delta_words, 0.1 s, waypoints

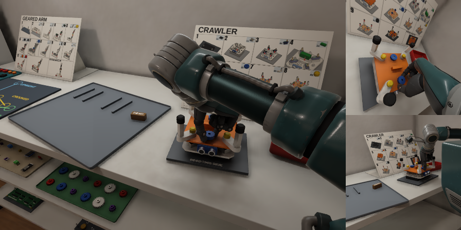R 86 298 394, -1 100 2, 87 0 50, 10, tips 14 28 124, 15 63 125, 6 44 64, -10 42 57, -21 41 52. Camera 377, -1 53 85, 100 1 0

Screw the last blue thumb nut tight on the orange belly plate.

R left 1 near 2 tipnear 1 cw 23 tipright 1 close 10t505515496i502485495m500501499r499502499l500501499
